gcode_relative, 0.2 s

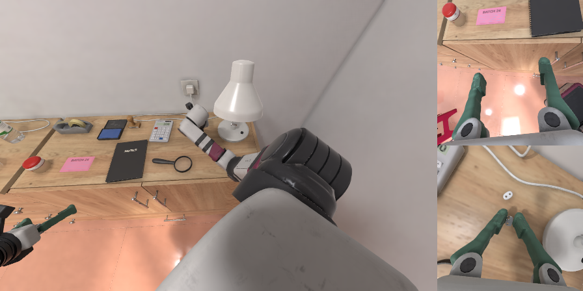R 514 -360 54, 43 -28 -86, -54 -84 0, 12. L 534 227 122, 61 -31 -73, -47 -88 -2, 100. Camera 99 -54 606, 39 -43 -81, -74 -67 0

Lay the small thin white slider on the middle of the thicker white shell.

T1 G91 G1 X14.8 Y0.0 Z-0.8 A-0.3 B0.2 C0.6 S12.0
T2 G91 G1 X0.0 Y-0.1 Z0.0
